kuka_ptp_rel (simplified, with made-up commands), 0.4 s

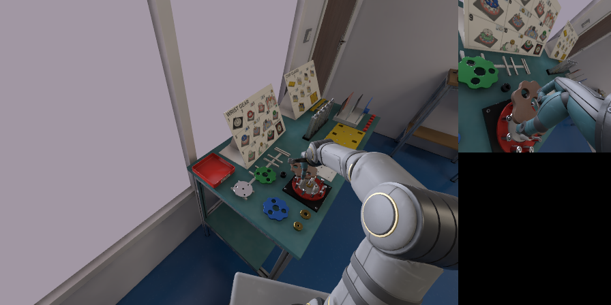R joints 22 20 23 104 -25 25 20, 555 -13 935, -4 -5 -100, 100 -5 -3, 58, tips 12 2 105, 18 35 54, 2 110 100. Torso joints 503. Base. Camera 21 175 1481, 72 15 -68, 20 -98 0

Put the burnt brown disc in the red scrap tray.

PTP_REL {A1 -9.59, A2 2.27, A3 2.89, A4 -2.50, A5 -7.39, A6 2.32, A7 9.14}
GRIP(42.9)
